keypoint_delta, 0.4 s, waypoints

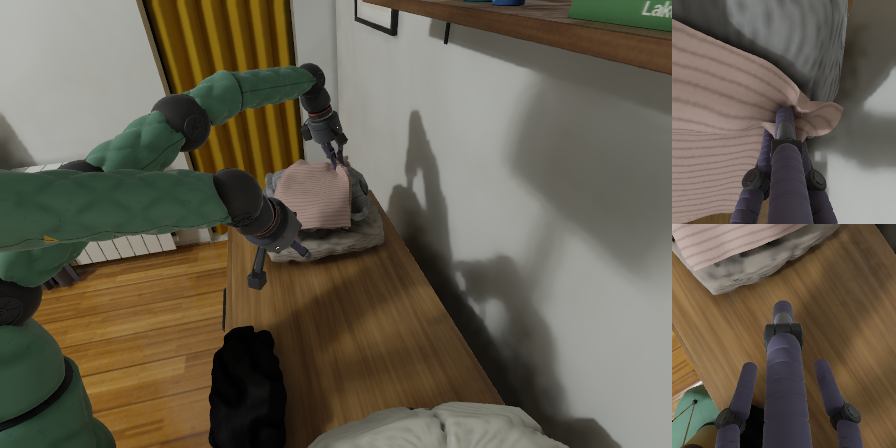R -98 437 537, 19 80 57, 93 -33 14, 61. L -9 453 906, 26 96 7, 57 -21 80, 10. Camera 645, -2 59 81, 100 3 0

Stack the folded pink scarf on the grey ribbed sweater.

R507486495468505481486533469 L494499514494501508502500513
